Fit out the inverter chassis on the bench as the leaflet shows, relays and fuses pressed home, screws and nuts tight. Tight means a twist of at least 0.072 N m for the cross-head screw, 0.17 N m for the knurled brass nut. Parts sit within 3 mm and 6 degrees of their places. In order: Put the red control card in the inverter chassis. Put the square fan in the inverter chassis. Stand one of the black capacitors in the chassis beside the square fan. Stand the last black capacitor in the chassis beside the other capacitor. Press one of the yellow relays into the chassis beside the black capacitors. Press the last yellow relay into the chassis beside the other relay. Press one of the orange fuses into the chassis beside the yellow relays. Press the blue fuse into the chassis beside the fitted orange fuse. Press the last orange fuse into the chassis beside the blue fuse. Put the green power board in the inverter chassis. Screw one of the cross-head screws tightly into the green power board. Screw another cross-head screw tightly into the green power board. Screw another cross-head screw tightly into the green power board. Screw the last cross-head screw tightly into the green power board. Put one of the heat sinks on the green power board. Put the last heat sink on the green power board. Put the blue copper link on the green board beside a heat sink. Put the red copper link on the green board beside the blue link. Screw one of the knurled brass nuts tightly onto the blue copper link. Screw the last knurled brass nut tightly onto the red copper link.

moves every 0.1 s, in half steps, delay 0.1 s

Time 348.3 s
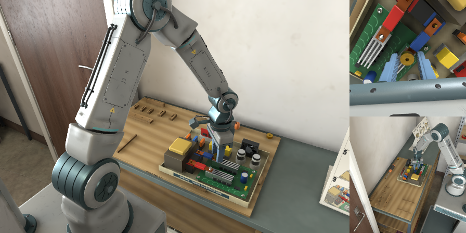C535 R535660418499600500456500590034e487531394

R500500500500380500500
R500500500500380500500
R500500500502382501500
R500500500503382499500e518498474
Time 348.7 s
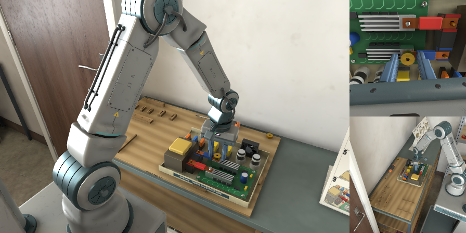C535 R535660417499600500405499532034e491530389

R500500500501380498500
R499500502500380500500
R500500500500382500500
R501500498500382500500
